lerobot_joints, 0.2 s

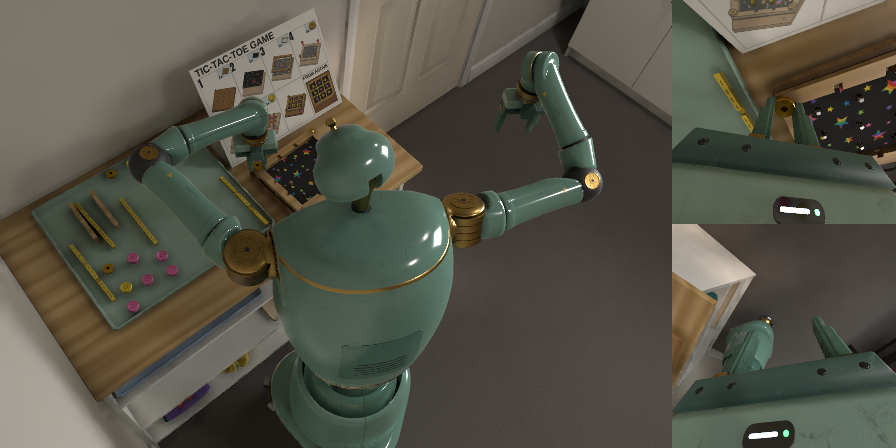R joints 82 88 -39 103 -154 159 -44, 405 -509 204, 0 0 -100, -17 -99 0, 75. L joints 116 40 -103 108 126 -98 93, 512 169 63, 0 0 -100, -5 -100 0, 25. Torso joints 192. Base. Camera -499 257 1386, 50 -17 -85, -23 -97 5
{"right_j1.pos": 82.2, "right_j2.pos": 88.2, "right_j3.pos": -39.1, "right_j4.pos": 103.3, "right_j5.pos": -153.7, "right_j6.pos": 159.1, "right_j7.pos": -43.7, "right_grip.pos": 68, "left_j1.pos": 115.9, "left_j2.pos": 39.7, "left_j3.pos": -102.8, "left_j4.pos": 107.5, "left_j5.pos": 125.6, "left_j6.pos": -98.1, "left_j7.pos": 93.5, "left_grip.pos": 23, "t1.pos": 192.3, "forward.pos": 0.0, "left.pos": 0.0, "turn_left.pos": 0.0}

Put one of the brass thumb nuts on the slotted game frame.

{"right_j1.pos": 82.1, "right_j2.pos": 88.3, "right_j3.pos": -39.1, "right_j4.pos": 103.4, "right_j5.pos": -153.6, "right_j6.pos": 158.9, "right_j7.pos": -43.6, "right_grip.pos": 68, "left_j1.pos": 112.3, "left_j2.pos": 40.4, "left_j3.pos": -98.3, "left_j4.pos": 107.9, "left_j5.pos": 125.4, "left_j6.pos": -102.0, "left_j7.pos": 69.2, "left_grip.pos": 19, "t1.pos": 192.3, "forward.pos": -0.1, "left.pos": 0.1, "turn_left.pos": 0.0}
